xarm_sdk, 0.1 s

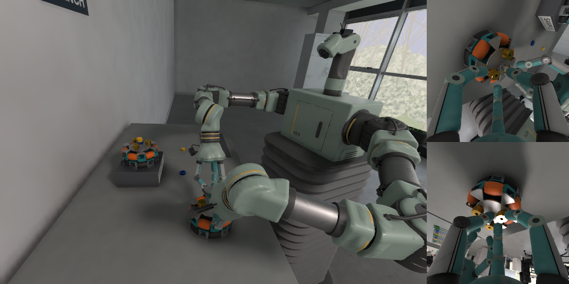R 516 41 109, 6 36 -93, -99 12 -2, 20, tips 0 -16 146, 20 11 146, -13 8 147. L 534 125 114, -11 -66 -74, 57 -65 50, 36, tips 0 25 147, 25 -15 147, -21 -13 147. Base. Camera 756 522 513, -40 -82 -41, -91 41 7
right.set_servo_cartesian([516.3, 40.7, 108.9, -179.0, 21.3, -96.5])
right.set_gripper_position(119)
right.move_thumb(0.0, -16.3, 146.4)
right.move_index(19.9, 11.2, 146.3)
right.move_middle(-12.7, 7.6, 146.9)
left.set_servo_cartesian([534.4, 124.6, 114.4, 145.8, 26.4, 24.1])
left.set_gripper_position(218)
left.move_thumb(0.0, 25.0, 146.8)
left.move_index(24.7, -14.7, 146.6)
left.move_middle(-21.4, -12.7, 147.1)
base.move(0.0, 0.0, 0.0)

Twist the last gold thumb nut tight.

right.set_servo_cartesian([519.1, 31.7, 108.7, -168.2, 37.0, -79.6])
right.set_gripper_position(86)
right.move_thumb(0.0, -12.3, 146.3)
right.move_index(20.5, 11.4, 146.1)
right.move_middle(-9.0, 5.4, 146.3)
left.set_servo_cartesian([529.0, 117.9, 117.2, 156.6, 9.9, 11.7])
left.set_gripper_position(205)
left.move_thumb(0.0, 25.1, 146.7)
left.move_index(21.9, -12.4, 146.7)
left.move_middle(-21.6, -12.8, 147.0)
